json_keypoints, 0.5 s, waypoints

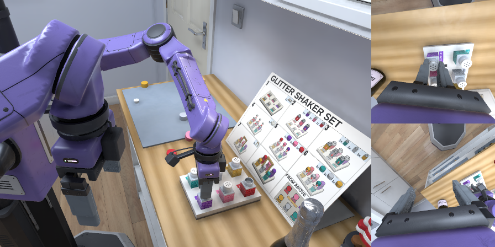R 334 -261 323, 0 0 -100, 0 100 0, 94. L 501 -45 87, 0 0 -100, -16 99 0, 24. Base. Camera 490 -527 654, -7 81 -59, 100 9 1
{"right": {"points": [334.4, -260.8, 443.0, 334.5, -317.7, 322.9, 334.4, -203.7, 323.0]}, "left": {"points": [500.7, -44.9, 206.7, 497.7, -23.1, 86.8, 504.7, -66.1, 86.7]}, "base": [0.0, 0.0, 0.000]}

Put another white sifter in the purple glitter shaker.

{"right": {"points": [334.4, -260.6, 443.0, 334.4, -317.5, 323.0, 334.4, -203.5, 323.1]}, "left": {"points": [501.2, -45.4, 202.9, 496.6, -16.0, 83.0, 506.3, -73.8, 82.8]}, "base": [0.0, -0.1, 0.000]}
